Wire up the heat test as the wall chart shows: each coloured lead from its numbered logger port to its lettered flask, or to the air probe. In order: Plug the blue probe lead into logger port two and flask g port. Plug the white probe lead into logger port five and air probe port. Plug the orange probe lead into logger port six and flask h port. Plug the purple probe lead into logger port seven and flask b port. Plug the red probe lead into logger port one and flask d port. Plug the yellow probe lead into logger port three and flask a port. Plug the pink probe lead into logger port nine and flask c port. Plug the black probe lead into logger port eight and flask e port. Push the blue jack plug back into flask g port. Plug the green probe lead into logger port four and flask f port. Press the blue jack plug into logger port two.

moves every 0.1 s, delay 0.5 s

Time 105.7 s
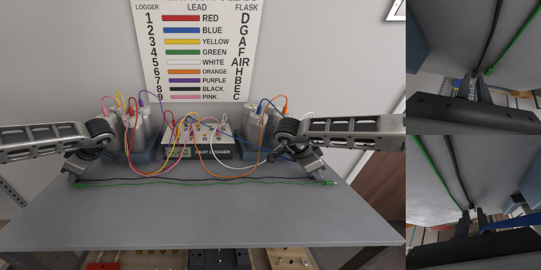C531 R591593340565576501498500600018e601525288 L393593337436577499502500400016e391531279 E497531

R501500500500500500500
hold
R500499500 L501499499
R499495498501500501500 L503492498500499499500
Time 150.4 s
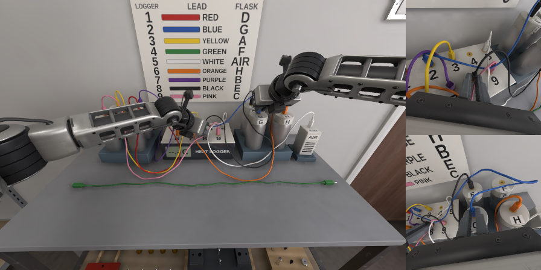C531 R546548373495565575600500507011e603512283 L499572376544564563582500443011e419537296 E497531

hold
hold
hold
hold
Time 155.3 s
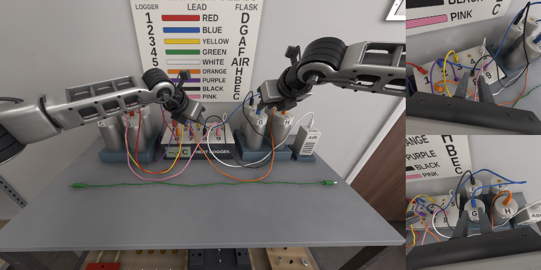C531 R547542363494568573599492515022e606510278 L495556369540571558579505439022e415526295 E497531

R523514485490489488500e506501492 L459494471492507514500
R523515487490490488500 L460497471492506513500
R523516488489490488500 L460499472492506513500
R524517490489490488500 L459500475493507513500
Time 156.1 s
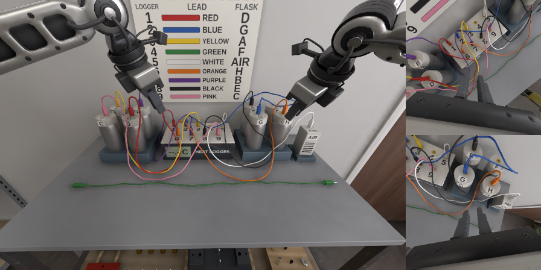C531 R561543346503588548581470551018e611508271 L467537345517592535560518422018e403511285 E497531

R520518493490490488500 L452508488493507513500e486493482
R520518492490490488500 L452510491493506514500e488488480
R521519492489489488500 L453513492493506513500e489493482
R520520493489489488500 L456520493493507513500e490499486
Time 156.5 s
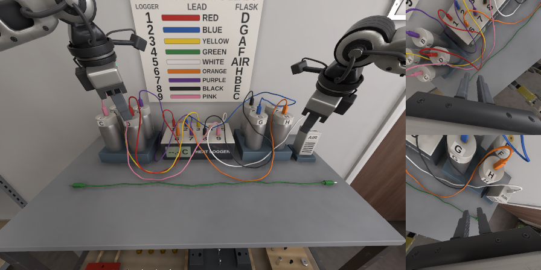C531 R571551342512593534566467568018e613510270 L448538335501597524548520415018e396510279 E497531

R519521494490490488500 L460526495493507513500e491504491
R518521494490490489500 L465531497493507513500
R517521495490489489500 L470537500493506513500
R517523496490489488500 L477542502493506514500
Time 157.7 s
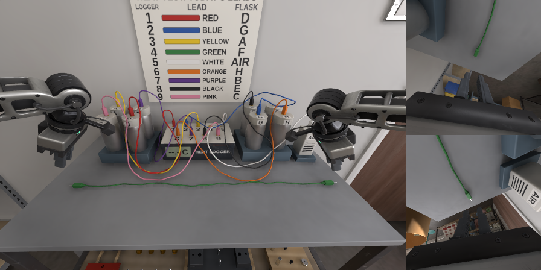C531 R596578334553585506510487599018e611516276 L402571329449586502510508401018e386516271 E497531

hold
R500500500 L500500500500500500500
hold
hold
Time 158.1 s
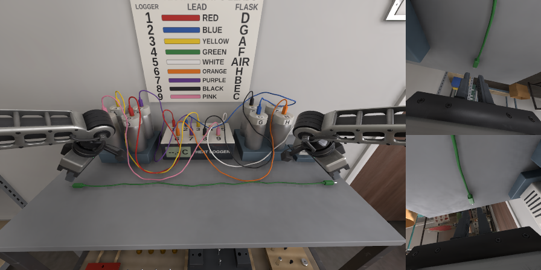C531 R598585333563577503497498600018e607517281 L401584330437578499502501400018e391520278 E497531

hold
hold
hold
R500499500 L501499499
hold
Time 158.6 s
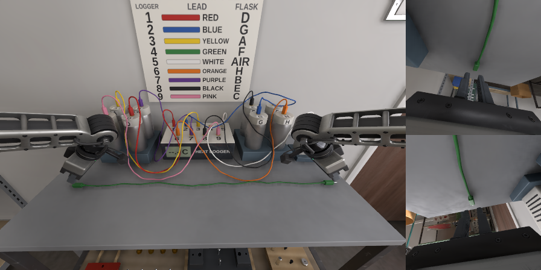C531 R598586333565576503495500600018e607517281 L400587331436577500500500400018e392520279 E497531

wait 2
R500508500 L499506498500499500500
R500515500500501500500 L500513497
R499517500 L500516498499499500500
R499514500 L501514500
R499510500e501508501 L501509500
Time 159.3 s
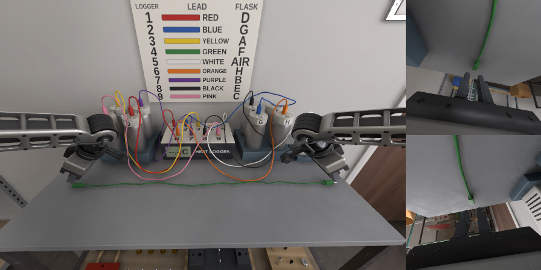C531 R598586333564576503495500600018e607517281 L401586331436577500501500400018e392520279 E497531

R500505500e502508500 L501504500
Re502507500
hold
hold
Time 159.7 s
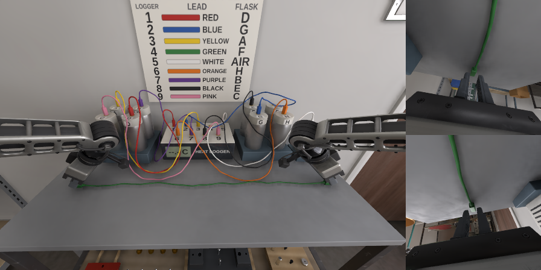C531 R598592333565576502496500600018e606519282 L401592330436577498502499400018e392522280 E497531

hold
R500500500500500500482 L500500500500500500482
hold
hold
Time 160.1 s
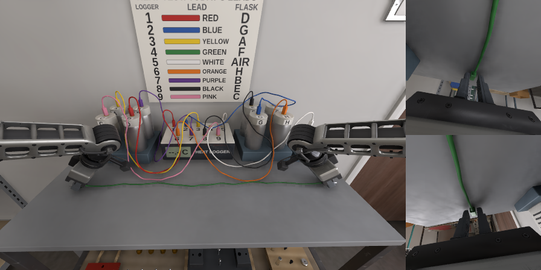C531 R598594333564576502496500600018e606523283 L401594330436577498502500400018e393523281 E497531

hold
R499497501500500501500 L501496500
R498492501501501502500 L504489500501499499500
R496484501503503505500 L510479502504496496500
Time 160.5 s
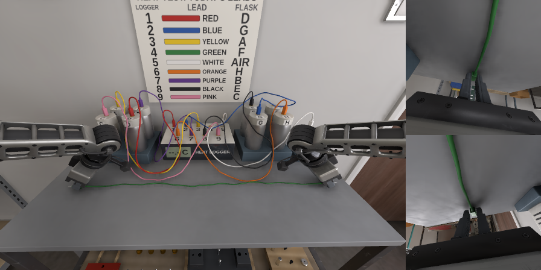C531 R598594333565576502496500600016e606523283 L401594330436577498502500400011e393523281 E497531

R493476501504505509500 L517471504507493492500
R491469503506506512500 L526466506509491489500
R489465504507507513500 L533463507510490488500
R489463504507507514500 L539463509511490488500
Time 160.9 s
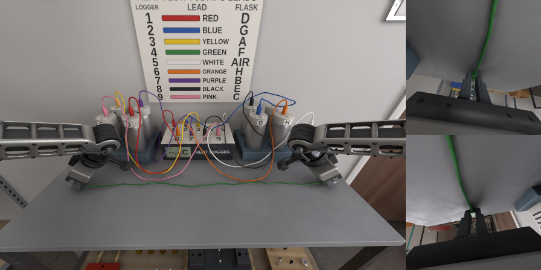C531 R598593334564577502496500600011e607523283 L401593330436577498502500400011e393523280 E497531

R489462505506507514500 L542464510511490488500
R489461506506508514500 L544467511510490488500
R489462507507508514500e502489492 L545470511510489487500
R490462507507508514500e502490492 L546472511511489487500
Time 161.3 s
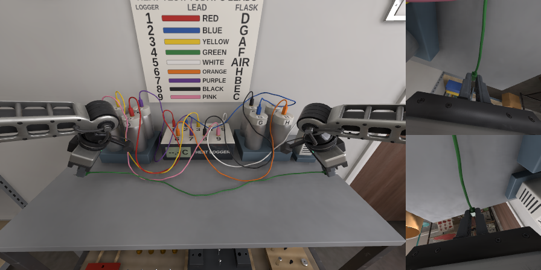C531 R595582335553585504504492600011e610520279 L410580332446584501514510401011e392519279 E497531

R490462507507507514500e501491494 L546472512511490487500
R489464510507507514500e499490496 L545474515511490488500
R488466514507507515500e497492500 L544476518511490488500e522488509
R488469519507508515500 L544479521511490487500e523490509
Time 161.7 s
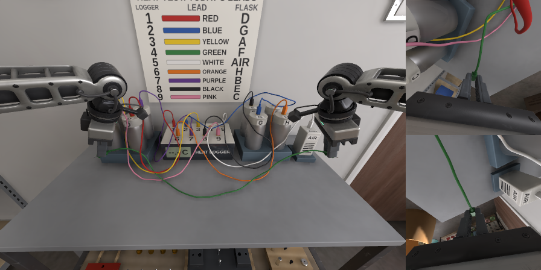C531 R590568336536593507516486598011e612516274 L426566336460591507529520406011e397513281 E497531

R489472523507508514500 L543482523511490487500
R490477527507507514500 L542485526511489487500
R492481530507507514500 L542487530511489488500
R493486533508508514500 L540490533511490488500
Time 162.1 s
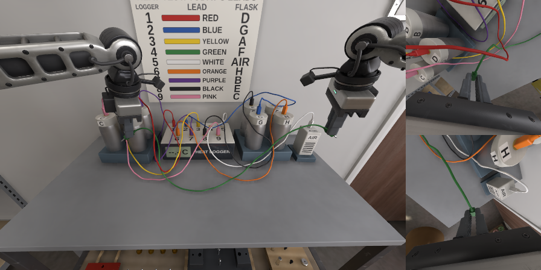C531 R586551340517597514531481593011e612511271 L446554341475595517548527417011e405508285 E497531

R493490534508508514500 L538493535512490487500
R493494535507507514500 L535495537512490487500
R494496536507507514500 L533497538512490488500
R495498536508508514500 L533500540511490488500
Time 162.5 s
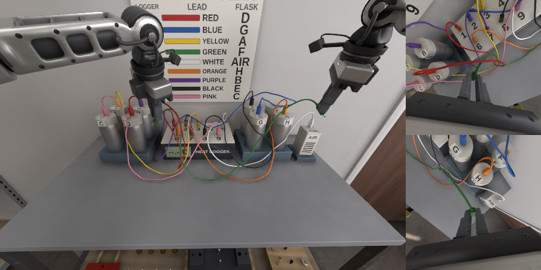C531 R580538351496597525547480586011e609509274 L467545353491595531568528432011e415505289 E497531

R495500536508508514500 L532502541511490488500
R496502535508508514500 L531507541512489488500
R494504535507507514500 L530512541512489487500
R493506533507507514500 L528521535512490487500
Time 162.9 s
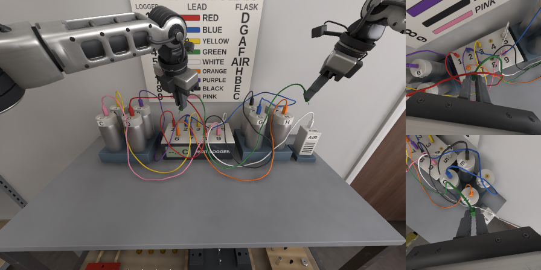C531 R577534366479591536560483578011e605509280 L483542368502589546582524448011e428506294 E497531

R492510530508508514500 L523531527512490488500
R492512524507507513500 L514536517511491490500
R492513517505505510500 L506536506509493492500
R493512512503503506500 L500530500505496494500
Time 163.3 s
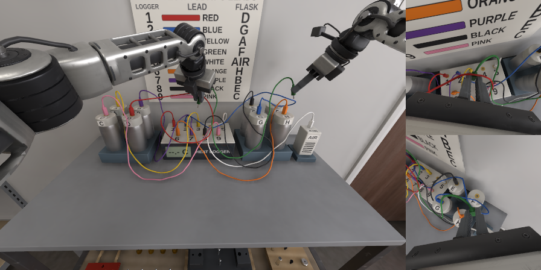C531 R575534381466581548572489569011e600513286 L496544385509580560593515466011e444511297 E497531

R495509508502502503500 L498521499
R497505505 L498512500
L500506500
hold
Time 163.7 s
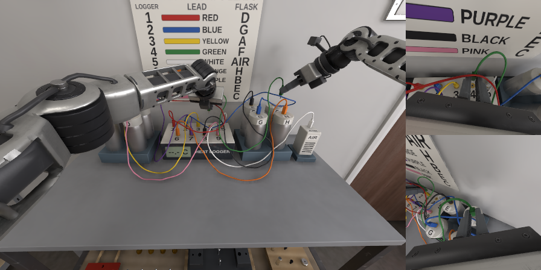C531 R572538393456568559580498560011e596519290 L504557395512567573598503482011e452521299 E497531

hold
hold
hold
hold
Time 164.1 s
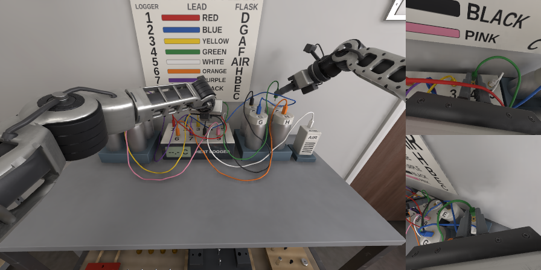C531 R570542396455564562581500558011e596522292 L504565395513564575599500484011e449525300 E497531

R499503496 L503502497502500500500
R498505493 L506505495503500500500
R498507494e508498495 L505507496
R499507498e504499497 L502508498501500500500
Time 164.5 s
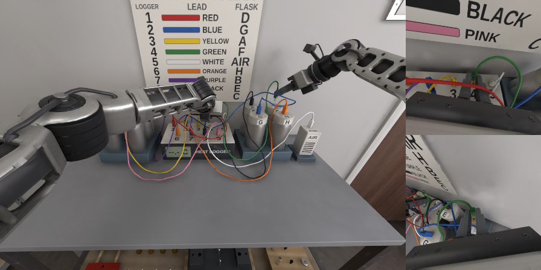C531 R570542396455564562581500558011e596522292 L504565395513565575599500484011e449526300 E497531

R499507500 L500509499
R501509500 L499509500
R501511500 L500512500
R500514499 L500515499
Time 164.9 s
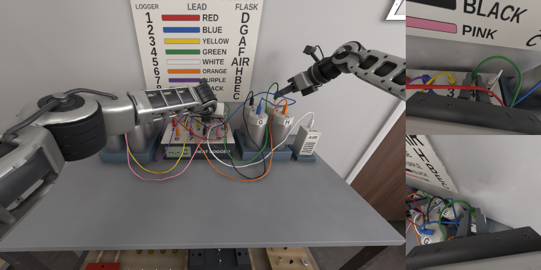C531 R569543395455564562581500558011e598523290 L505566394513563577599500484011e448526300 E497531

R500517499 L500518499
R500519499 L500520499
R500519499 L500519500
R500514499 L500515499
